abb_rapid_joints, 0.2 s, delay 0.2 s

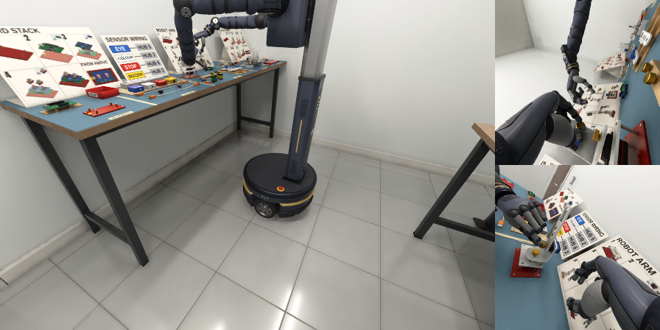R joints 77 26 -81 62 102 -39 -31, 705 -52 985, 15 21 -97, 55 79 26, 33, tips 15 23 124, 24 71 125, 7 71 125, -10 40 66, -21 39 59. L joints 88 37 -134 86 -91 -48 147, 640 94 960, 78 -43 -45, 0 72 -69, 1, tips 16 -34 125, 16 -57 124, 6 -43 72, -10 -41 64, -21 -40 58. Torso joints 728. Base. Camera -369 1203 1127, 39 -74 -55, -88 -48 2
T_ROB_R: MoveAbsJ [77.1,25.8,-81.0,62.4,101.7,-39.4,-30.7], vmax, fine, tool0;
T_ROB_R: g_MoveTo 32.7;
T_ROB_R: Set_thumb [14.9,23.1,124.3];
T_ROB_R: Set_index [23.6,70.6,125.4];
T_ROB_R: Set_middle [6.6,71.0,125.3];
T_ROB_R: Set_ring [-9.6,40.0,66.4];
T_ROB_R: Set_little [-21.5,39.2,59.2];
T_ROB_L: MoveAbsJ [87.6,37.3,-133.6,86.4,-91.1,-48.4,147.2], vmax, fine, tool0;
T_ROB_L: g_MoveTo 0.7;
T_ROB_L: Set_thumb [15.7,-34.3,124.7];
T_ROB_L: Set_index [16.1,-56.6,124.4];
T_ROB_L: Set_middle [6.1,-43.3,72.0];
T_ROB_L: Set_ring [-9.8,-40.5,63.9];
T_ROB_L: Set_little [-20.9,-39.6,57.7];
Set_torso [727.9];
Set_base [0.0,0.0,0.0];

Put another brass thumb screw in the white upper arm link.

T_ROB_R: MoveAbsJ [76.8,25.4,-80.8,61.6,102.1,-39.5,-31.5], vmax, fine, tool0;
T_ROB_R: Set_thumb [15.0,23.3,124.4];
T_ROB_R: Set_index [23.6,70.4,125.4];
T_ROB_R: Set_middle [6.5,70.7,125.2];
T_ROB_R: Set_ring [-9.6,40.0,66.5];
T_ROB_R: Set_little [-21.3,39.3,59.0];
T_ROB_L: MoveAbsJ [89.4,39.3,-126.5,96.9,-62.3,-29.8,92.9], vmax, fine, tool0;
T_ROB_L: g_MoveTo 1.9;
T_ROB_L: Set_thumb [15.1,-33.2,124.0];
T_ROB_L: Set_index [15.6,-60.7,125.6];
T_ROB_L: Set_middle [5.8,-43.3,72.3];
T_ROB_L: Set_ring [-9.9,-40.5,64.0];
T_ROB_L: Set_little [-20.9,-39.6,58.7];
Set_torso [729.3];
